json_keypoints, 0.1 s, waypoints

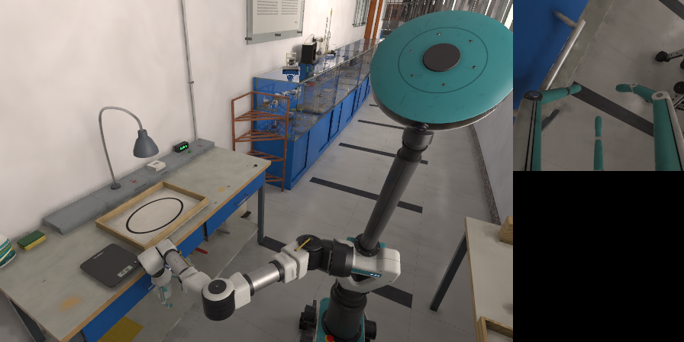R 240 -778 647, -24 6 -97, 25 97 0, 79, tips 0 -46 200, 40 23 199, -40 23 199. Base. Camera 967 -188 1778, -84 -23 -49, -27 96 1
{"arm": {"points": [268.1, -784.8, 763.5, 227.7, -825.7, 647.1, 252.1, -729.4, 647.2], "thumb": [0.0, -46.3, 199.8], "index": [39.8, 22.9, 199.2], "middle": [-39.8, 23.0, 199.2]}, "base": [0.0, 0.0, 0.000]}

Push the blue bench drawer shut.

{"arm": {"points": [267.3, -788.6, 763.5, 226.8, -829.9, 646.8, 251.9, -731.5, 647.4], "thumb": [0.0, -48.4, 199.6], "index": [39.5, 22.5, 199.3], "middle": [-40.4, 22.9, 199.3]}, "base": [0.5, -0.2, 0.000]}
